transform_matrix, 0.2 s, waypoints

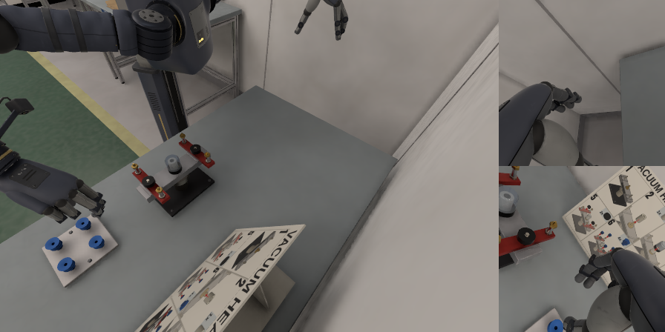R 114 -686 159, 0 0 -100, 100 0 0, 47, tips 15 16 124, 24 77 125, 7 78 125, -10 40 67, -21 39 60. L 523 -84 313, 0 0 -100, -100 0 0, 96, tips 15 12 123, 21 -106 124, 4 -106 125, -13 -107 122, -28 -104 102. Base. Camera 487 -830 587, -12 61 -78, 97 23 3
right matrix: 0.000 1.000 0.000 0.114 1.000 0.000 0.003 -0.686 0.003 0.000 -1.000 0.159; gripper: 0.047; thumb: 0.015 0.016 0.124; index: 0.024 0.077 0.125; middle: 0.007 0.078 0.125; ring: -0.010 0.040 0.067; little: -0.021 0.039 0.060
left matrix: 0.001 -1.000 0.000 0.523 -1.000 -0.001 0.000 -0.084 0.000 0.000 -1.000 0.313; gripper: 0.096; thumb: 0.015 0.012 0.123; index: 0.021 -0.106 0.124; middle: 0.004 -0.106 0.125; ring: -0.013 -0.107 0.122; little: -0.028 -0.104 0.102
base: 0.000 0.000 0.000

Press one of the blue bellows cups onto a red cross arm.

right matrix: 0.060 0.998 0.001 0.106 0.998 -0.060 0.003 -0.702 0.003 0.001 -1.000 0.131
